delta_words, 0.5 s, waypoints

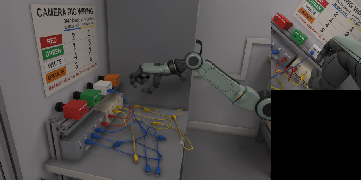R 13 334 876, -51 85 12, -85 -52 7, 11, tips 22 35 128, 23 78 130, 7 53 89, -13 48 79. Camera 512, 0 36 93, 100 0 0

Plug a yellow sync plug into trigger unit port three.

R right 19 down 8 away 6 tipnear 14 cw 28 tipleft 2 open 1t500500500i500500500m500500500r500500500
